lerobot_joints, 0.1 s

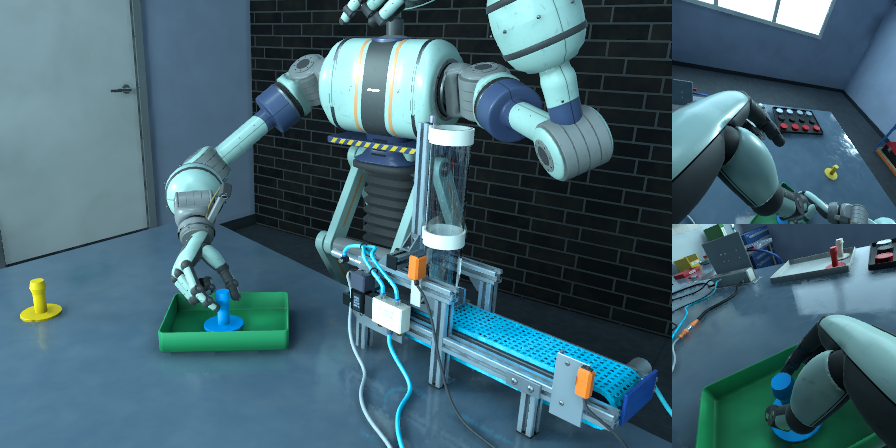R joints 49 24 -62 86 -126 35 -120, 614 52 53, -9 76 -64, 99 12 0, 20, tips 15 23 124, 15 72 125, 6 43 74, -10 40 66. L joints 72 48 -12 110 86 -96 71, 493 231 498, 6 -76 -64, -100 -7 -1, 39, tips 15 -10 124, 15 -84 126, 7 -43 74, -10 -40 66. Torso joints 430. Camera 1216 749 467, -76 -58 -30, -62 79 2
{"right_j1.pos": 49.1, "right_j2.pos": 24.2, "right_j3.pos": -61.5, "right_j4.pos": 85.8, "right_j5.pos": -125.5, "right_j6.pos": 35.2, "right_j7.pos": -119.6, "right_grip.pos": 20, "right_thumb_x.pos": 14.8, "right_thumb_y.pos": 22.8, "right_thumb_z.pos": 123.8, "right_index_x.pos": 14.8, "right_index_y.pos": 71.7, "right_index_z.pos": 125.2, "right_middle_x.pos": 6.3, "right_middle_y.pos": 43.1, "right_middle_z.pos": 73.6, "right_ring_x.pos": -10.2, "right_ring_y.pos": 40.4, "right_ring_z.pos": 65.7, "left_j1.pos": 72.4, "left_j2.pos": 48.1, "left_j3.pos": -11.6, "left_j4.pos": 109.8, "left_j5.pos": 86.4, "left_j6.pos": -96.4, "left_j7.pos": 71.3, "left_grip.pos": 40, "left_thumb_x.pos": 14.6, "left_thumb_y.pos": -9.7, "left_thumb_z.pos": 124.4, "left_index_x.pos": 15.1, "left_index_y.pos": -84.1, "left_index_z.pos": 125.7, "left_middle_x.pos": 6.6, "left_middle_y.pos": -43.1, "left_middle_z.pos": 74.3, "left_ring_x.pos": -10.1, "left_ring_y.pos": -40.5, "left_ring_z.pos": 66.1, "t1.pos": 430.2}

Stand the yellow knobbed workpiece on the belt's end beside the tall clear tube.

{"right_j1.pos": 49.4, "right_j2.pos": 25.0, "right_j3.pos": -61.4, "right_j4.pos": 86.3, "right_j5.pos": -124.6, "right_j6.pos": 35.4, "right_j7.pos": -120.0, "right_grip.pos": 21, "right_thumb_x.pos": 14.8, "right_thumb_y.pos": 20.3, "right_thumb_z.pos": 123.8, "right_index_x.pos": 14.7, "right_index_y.pos": 73.6, "right_index_z.pos": 125.2, "right_middle_x.pos": 6.2, "right_middle_y.pos": 43.7, "right_middle_z.pos": 73.3, "right_ring_x.pos": -10.2, "right_ring_y.pos": 40.3, "right_ring_z.pos": 65.4, "left_j1.pos": 72.4, "left_j2.pos": 48.1, "left_j3.pos": -11.6, "left_j4.pos": 109.9, "left_j5.pos": 86.4, "left_j6.pos": -96.4, "left_j7.pos": 71.3, "left_grip.pos": 41, "left_thumb_x.pos": 14.7, "left_thumb_y.pos": -9.4, "left_thumb_z.pos": 124.4, "left_index_x.pos": 15.1, "left_index_y.pos": -83.7, "left_index_z.pos": 125.7, "left_middle_x.pos": 6.6, "left_middle_y.pos": -43.5, "left_middle_z.pos": 73.9, "left_ring_x.pos": -10.0, "left_ring_y.pos": -40.5, "left_ring_z.pos": 65.9, "t1.pos": 430.2}
